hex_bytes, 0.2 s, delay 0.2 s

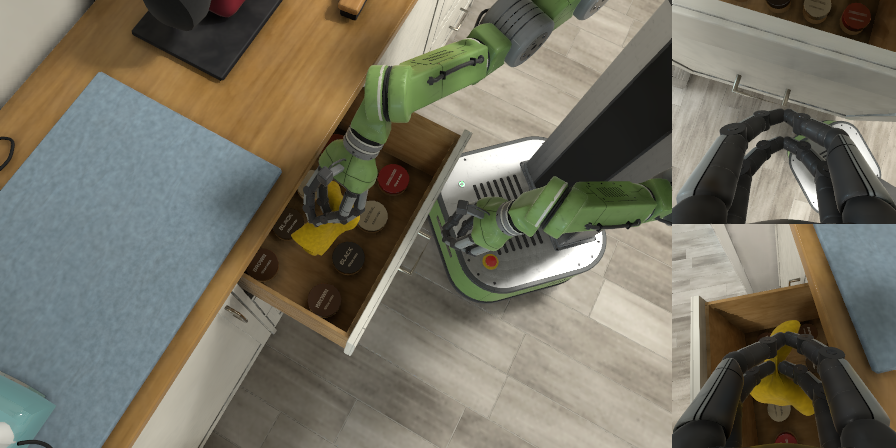R -15 866 295, -39 80 -46, -76 0 65, 0, tips 18 -3 147, 18 6 148, -18 0 145, -18 -18 146. L 242 987 298, -40 91 11, 26 0 97, 0, tips 18 4 146, 18 -5 146, -18 -5 146, -18 5 146. Camera 1760, 1 95 31, 100 -1 0

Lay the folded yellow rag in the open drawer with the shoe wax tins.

69F7F89AD800800800FFF800800800800800800800800800800800800800800800800800800FFF800800800800800800800800800800800800
